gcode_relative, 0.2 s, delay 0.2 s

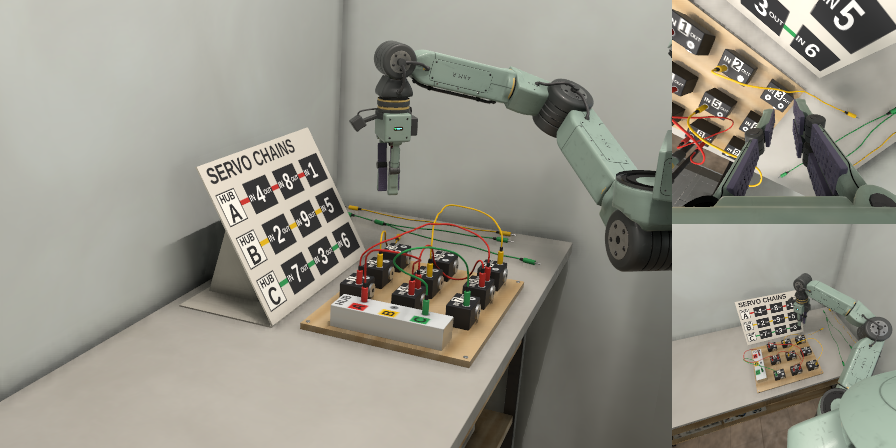R 720 -58 184, -2 -1 -100, 58 -81 0, 22. Base. Camera 175 1448 604, 38 -87 -30, -91 -41 3

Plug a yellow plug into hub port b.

G91 G1 X4.6 Y-17.5 Z-0.8 A0.4 B-0.4 C-8.0 S22.1
